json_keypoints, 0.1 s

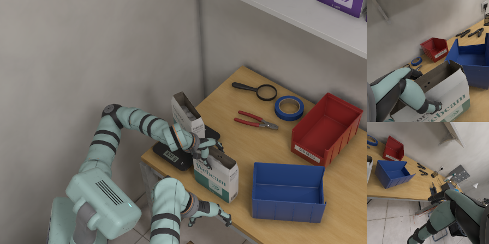R 466 41 332, 0 0 -100, 100 0 0, 81, tips 13 -10 103, 18 89 104, 3 89 105. L 508 372 161, 24 -25 -94, -72 -69 0, 48, tips 12 -11 105, 17 -72 105, 3 -72 105. Camera 445 -734 1674, -2 65 -76, 100 -6 -7
{"right": {"points": [466.4, 40.9, 452.1, 415.8, 40.7, 332.2, 516.4, 40.8, 332.0], "thumb": [12.6, -10.2, 103.3], "index": [17.8, 89.0, 104.3], "middle": [3.4, 89.5, 105.3]}, "left": {"points": [479.2, 401.4, 273.5, 483.0, 347.9, 160.9, 532.3, 395.4, 160.8], "thumb": [12.4, -10.7, 104.7], "index": [17.0, -71.7, 105.4], "middle": [3.2, -71.9, 105.3]}}

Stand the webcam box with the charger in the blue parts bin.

{"right": {"points": [465.7, 41.3, 451.2, 415.2, 41.1, 331.3, 515.8, 41.2, 331.2]}, "left": {"points": [479.0, 401.2, 283.4, 488.1, 352.9, 170.8, 526.6, 390.0, 170.6], "thumb": [14.3, -38.0, 98.5], "index": [16.9, -55.2, 104.1], "middle": [3.4, -62.3, 104.0]}}
